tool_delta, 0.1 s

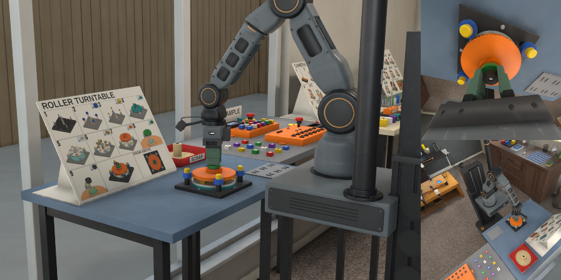R 11 412 1612, 1 100 -1, 12 1 99, 26. Base. Camera 496, 0 22 98, 100 0 0

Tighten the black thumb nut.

R501500500499500559474 B500500500
